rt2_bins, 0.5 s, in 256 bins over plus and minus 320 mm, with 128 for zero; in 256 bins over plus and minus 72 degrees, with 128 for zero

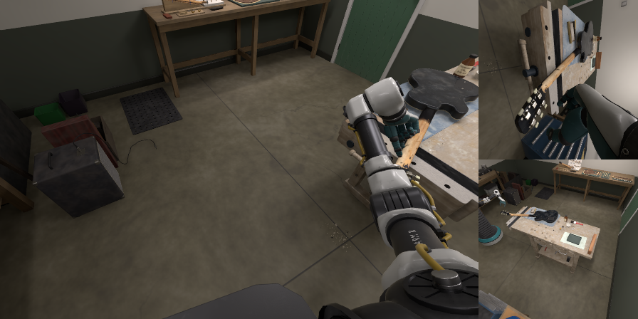R 376 -663 169, -62 -21 -76, 53 -82 -20, 32, tips 15 14 124, 15 79 126, 6 43 74, -10 40 66, -22 39 60. Base. Head -18 48. Camera 66 -31 661, 64 -20 -74, -31 -95 0

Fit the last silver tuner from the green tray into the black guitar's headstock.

1 128 128 128 128 128 128 170 128 128 128 128 128 128 128 128 128 128 128 128 128 128 128 128 128 128 128 128
